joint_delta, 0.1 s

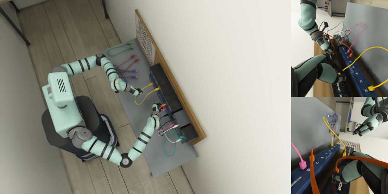R joints 57 65 -40 91 111 -47 -73, 623 -227 1090, 79 7 -60, -6 100 4, 3, tips 14 28 105, 14 50 106, 6 38 52. L joints 80 25 -55 103 62 -96 30, 530 -61 1111, 66 26 -71, -36 93 0, 0, tips 13 -32 105, 14 -47 106, 5 -37 62. Torso joints 283. Base. Camera 287 -608 2576, 16 31 -94, 91 -42 2

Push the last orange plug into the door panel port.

R500500500500500500500497t501522491i503478490m500500500 Lt500500500m500500500 B500500500
